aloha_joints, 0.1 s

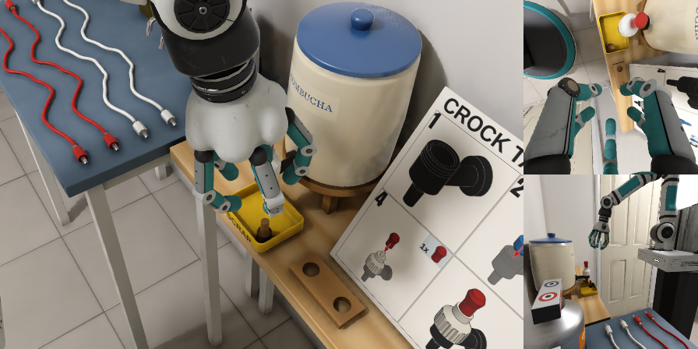R joints 8 -7 132 1 42 44, 460 -55 246, 22 -2 -97, 58 -80 15, 55, tips 0 -35 146, 34 -11 147, 21 29 147, -21 29 147, -33 -11 146. Torso joints 670. Camera 297 -422 701, 28 61 -74, 92 -39 3
[0.148, -0.128, 2.310, 0.019, 0.735, 0.771, 0.35, 0.000, -0.035, 0.146, 0.034, -0.011, 0.147, 0.021, 0.029, 0.147, -0.021, 0.029, 0.147, -0.033, -0.011, 0.146, 0.670]

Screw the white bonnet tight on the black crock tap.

[0.146, -0.126, 2.308, 0.015, 0.736, 0.775, 0.35, 0.000, -0.035, 0.146, 0.034, -0.011, 0.147, 0.021, 0.029, 0.147, -0.021, 0.029, 0.147, -0.033, -0.010, 0.146, 0.670]
